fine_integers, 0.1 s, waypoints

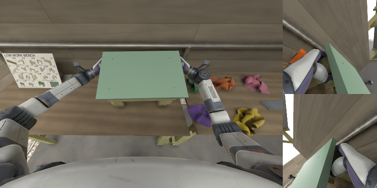R 655 -165 324, -2 100 0, 97 2 23, 53, tips 18 17 125, 21 84 126, 2 86 130, -13 96 122, -28 99 105. L 652 167 319, 1 -100 0, -97 -1 -23, 50, tips 13 -15 126, 27 -80 126, 3 -82 125, -12 -96 121, -28 -97 106. Base. Head 0 52. Camera 127 0 674, 61 0 -79, 0 -100 0
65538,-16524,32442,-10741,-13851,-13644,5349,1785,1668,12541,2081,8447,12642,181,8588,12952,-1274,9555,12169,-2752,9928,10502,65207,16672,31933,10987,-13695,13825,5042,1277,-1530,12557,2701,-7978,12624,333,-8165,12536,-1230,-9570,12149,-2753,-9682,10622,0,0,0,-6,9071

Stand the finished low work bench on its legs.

67340,-16552,31894,-10687,-13925,-13783,3897,2320,5955,11092,2150,6816,12498,338,6821,12699,-1262,9574,12171,-2693,9795,10562,67073,16641,31296,10849,-13830,13978,3475,1733,-6228,11054,2368,-5839,12207,426,-6158,12029,-1239,-9500,12149,-2798,-9657,10609,3,13,0,-29,9071
